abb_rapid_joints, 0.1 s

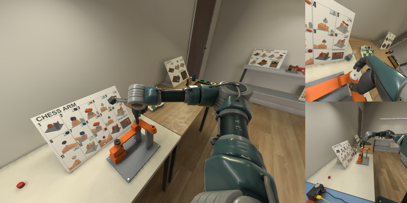R joints 114 73 -112 118 60 -84 87, 510 -337 957, 0 1 -100, 76 -64 -1, 42, tips 15 18 125, 24 76 126, 7 75 126, -10 40 66, -21 39 59. Torso joints 625. Base. Head -44 33. Camera 117 -67 1367, 60 -58 -54, -70 -72 0
MoveAbsJ [113.7,72.7,-112.0,117.5,59.6,-83.7,86.6], vmax, fine, tool0;
g_MoveTo 42.5;
Set_thumb [14.8,18.1,124.7];
Set_index [23.8,75.6,125.6];
Set_middle [6.8,75.5,125.6];
Set_ring [-10.0,40.0,65.6];
Set_little [-21.2,39.4,59.1];
Set_torso [625.2];
Set_base [0.0,0.0,0.0];
Set_head [-44.1,32.7];

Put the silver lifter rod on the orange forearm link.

MoveAbsJ [114.0,72.7,-111.7,117.4,60.0,-84.1,86.2], vmax, fine, tool0;
Set_thumb [14.4,18.0,124.7];
Set_index [24.5,75.9,125.4];
Set_middle [6.8,75.0,125.5];
Set_ring [-10.1,40.4,65.7];
Set_little [-20.8,39.1,58.8];
Set_head [-44.0,32.7];
